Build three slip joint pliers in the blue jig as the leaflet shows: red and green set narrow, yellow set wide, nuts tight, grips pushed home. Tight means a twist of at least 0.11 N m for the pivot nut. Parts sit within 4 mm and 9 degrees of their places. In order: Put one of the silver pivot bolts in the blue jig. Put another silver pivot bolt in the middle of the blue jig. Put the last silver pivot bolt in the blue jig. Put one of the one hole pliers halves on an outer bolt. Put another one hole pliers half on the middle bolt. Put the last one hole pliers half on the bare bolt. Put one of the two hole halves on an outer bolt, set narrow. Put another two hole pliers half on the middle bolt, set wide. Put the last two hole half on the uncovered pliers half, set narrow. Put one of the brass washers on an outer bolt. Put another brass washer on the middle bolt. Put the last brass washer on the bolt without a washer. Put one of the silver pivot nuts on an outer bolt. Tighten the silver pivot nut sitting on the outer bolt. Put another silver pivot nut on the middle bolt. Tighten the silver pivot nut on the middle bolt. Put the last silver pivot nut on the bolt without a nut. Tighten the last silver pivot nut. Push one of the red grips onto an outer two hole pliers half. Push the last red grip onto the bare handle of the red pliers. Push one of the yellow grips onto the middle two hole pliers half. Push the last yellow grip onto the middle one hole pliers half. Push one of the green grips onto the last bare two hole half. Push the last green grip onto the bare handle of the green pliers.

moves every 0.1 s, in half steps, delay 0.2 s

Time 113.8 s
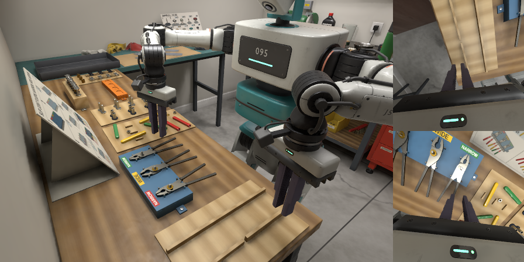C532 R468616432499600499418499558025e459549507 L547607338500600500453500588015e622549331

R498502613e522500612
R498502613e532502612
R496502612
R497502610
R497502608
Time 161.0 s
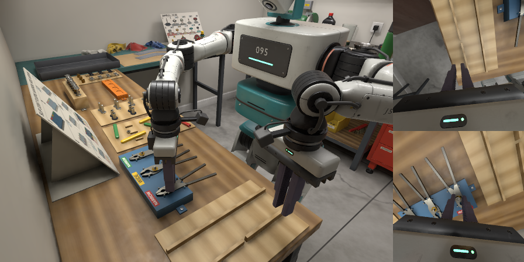C532 R483622370500600500530500405021e488554445 L547607338500600500453500588015e622548331

R500500500500396500500
R500500500500398500500
R501500498498432499500
R500500500498474499500
hold
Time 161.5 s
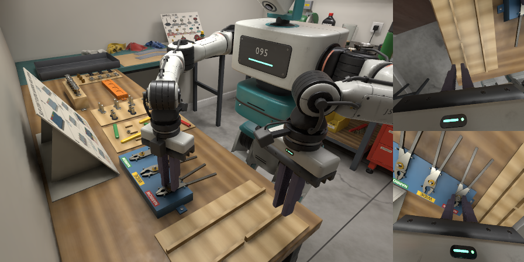C532 R483622370500600500592500461021e488554445 L547607338500600500453500588015e622548331

hold
R500500500500500500479
hold
hold
hold
R501500498500504500500
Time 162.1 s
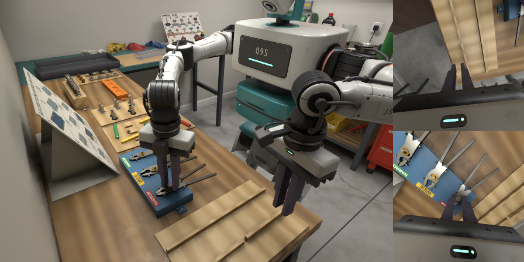C532 R483622370500600500594500466013e488554445 L547607338500600500453500588015e622548331

R501500498500536500500
R501500498500578500500e501496498
R501500498500600500500
R501500498500604500500
R501500498500604500500e501496498
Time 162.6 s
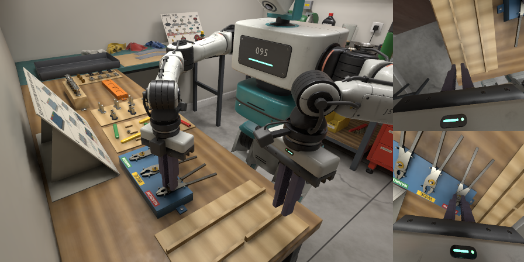C532 R483622370500600500573500432013e488553445 L547607338500600500453500588015e622548331

R503500499500604500500
R503500499500604500500
R503502499498604499500
R504502498498604499500
R502500497499604497500e502496497
